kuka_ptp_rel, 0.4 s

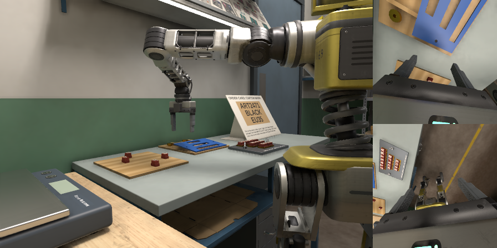R joints 107 35 -72 103 -69 113 -106, 382 -130 374, 0 0 -100, 0 -100 0, 110. L joints 41 98 -60 103 -88 71 -15, 315 507 110, 0 0 -100, -36 -93 0, 86. Torso joints 481. Base. Camera -680 281 227, 97 21 -9, 20 -98 -2

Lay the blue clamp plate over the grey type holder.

R: PTP_REL {A1 -0.08, A2 0.21, A3 0.02, A4 0.02, A5 -0.04, A6 -0.01, A7 -0.19}
L: PTP_REL {A1 -0.02, A2 0.00, A3 0.03, A4 0.12, A5 -0.10, A6 0.04, A7 0.15}
SET_base({forward 12.1, left -0.1, turn_left -4.86})
